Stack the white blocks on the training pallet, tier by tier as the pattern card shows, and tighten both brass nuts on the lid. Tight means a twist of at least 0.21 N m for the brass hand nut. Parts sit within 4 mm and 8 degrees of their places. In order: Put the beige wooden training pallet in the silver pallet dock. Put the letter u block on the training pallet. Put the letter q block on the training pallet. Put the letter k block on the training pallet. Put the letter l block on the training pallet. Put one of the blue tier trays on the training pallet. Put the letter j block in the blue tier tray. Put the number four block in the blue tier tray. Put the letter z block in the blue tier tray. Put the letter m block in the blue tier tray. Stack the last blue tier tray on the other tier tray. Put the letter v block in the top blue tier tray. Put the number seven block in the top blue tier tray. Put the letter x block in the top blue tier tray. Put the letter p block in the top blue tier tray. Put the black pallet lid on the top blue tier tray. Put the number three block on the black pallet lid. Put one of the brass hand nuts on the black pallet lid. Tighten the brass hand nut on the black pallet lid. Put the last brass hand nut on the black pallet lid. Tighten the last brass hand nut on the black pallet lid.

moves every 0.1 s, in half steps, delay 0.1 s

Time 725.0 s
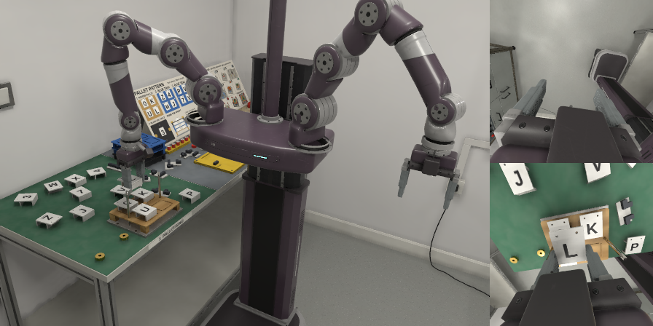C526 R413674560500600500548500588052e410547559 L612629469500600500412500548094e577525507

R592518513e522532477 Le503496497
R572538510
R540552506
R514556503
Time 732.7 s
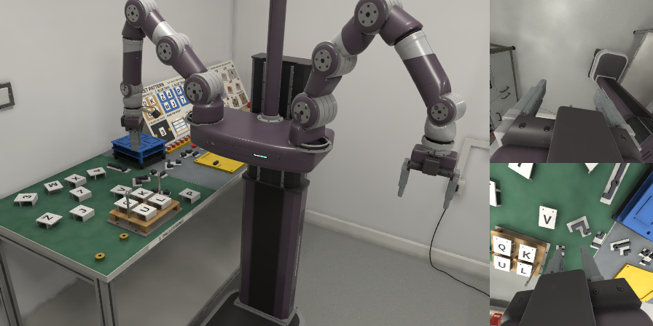C526 R399665617500600499491501600036e415540608 L612629470500600500412500548094e577525507

R487502559502464500500
R487502559502464500500
R487502561502464500500
R487500559502464500500
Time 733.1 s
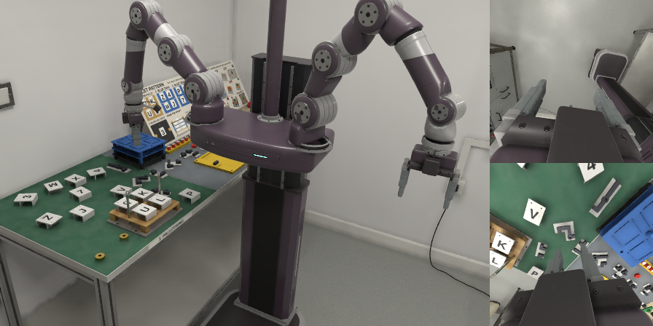C526 R396666630500600499465501594036e417543615 L612629470500600500412500548094e577525507

R487500559502464500500
R487500559502464500500
R487500559500464500500
R487500561500464500500
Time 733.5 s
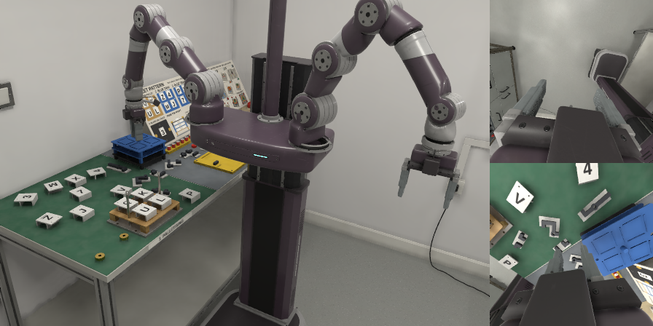C526 R393666645500600499438501578036e418548623 L612629470500600500412500548094e577525507

R486500564502464500500
R486502573502468500500
R483502584502472500500
R478504594502480500500
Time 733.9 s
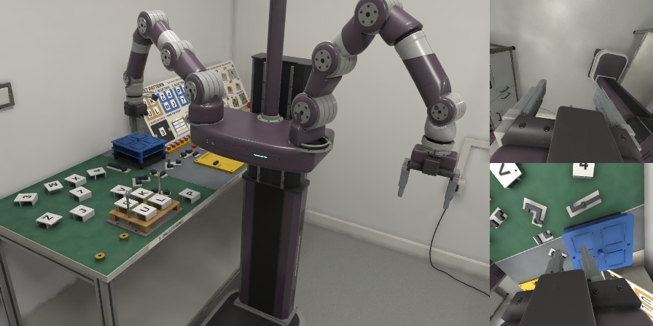C526 R391666658501600499422501563036e419552628 L612629470500600500412500548094e577525507

R480508594502490500500
R484520579
R487536550
R492540525
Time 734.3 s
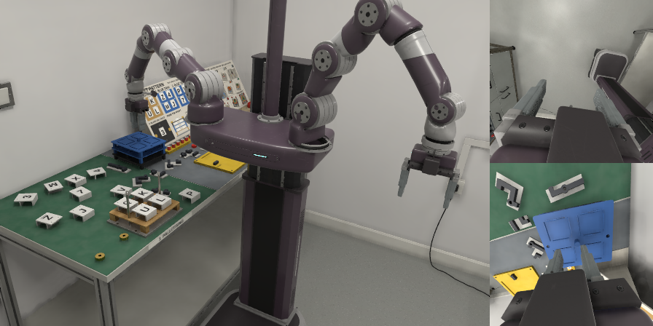C526 R387670677501600499418501557036e420564637 L612629470500600500412500548094e577525507

R496530507
R498518500
hold
hold
